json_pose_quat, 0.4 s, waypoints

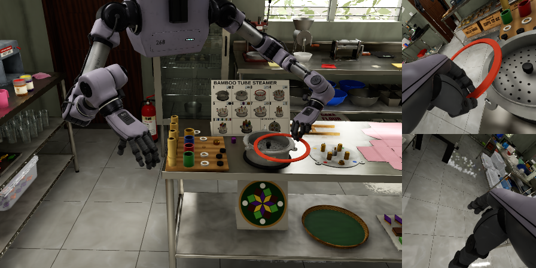R 481 -310 333, 0 0 -100, 82 57 0, 96, tips 15 -12 123, 26 105 124, 5 106 125, -16 106 122, -40 102 103. L 323 453 151, 2 -7 -100, -15 99 -7, 9, tips 14 -35 124, 21 -59 125, 5 -58 126, -12 -43 55, -28 -41 51. Base. Camera 1320 -565 806, -79 43 -43, 48 88 0
{"right": {"position": [0.481, -0.310, 0.333], "rotation": [0.001, -0.463, -0.886, -0.001], "gripper": 0.096, "thumb": [0.015, -0.012, 0.123], "index": [0.026, 0.105, 0.124], "middle": [0.005, 0.106, 0.125], "ring": [-0.016, 0.106, 0.122], "little": [-0.040, 0.102, 0.103]}, "left": {"position": [0.323, 0.453, 0.151], "rotation": [0.006, -0.077, 0.996, -0.037], "gripper": 0.009, "thumb": [0.014, -0.035, 0.124], "index": [0.021, -0.059, 0.125], "middle": [0.005, -0.058, 0.126], "ring": [-0.012, -0.043, 0.055], "little": [-0.028, -0.041, 0.051]}, "base": [0.000, 0.000, 0.000]}

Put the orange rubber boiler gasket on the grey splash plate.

{"left": {"position": [0.269, 0.482, 0.164], "rotation": [-0.009, 0.152, 0.987, -0.047], "gripper": 0.000, "thumb": [0.018, -0.062, 0.113], "index": [0.021, -0.042, 0.117], "middle": [0.005, -0.043, 0.118], "ring": [-0.012, -0.044, 0.055], "little": [-0.027, -0.040, 0.051]}}
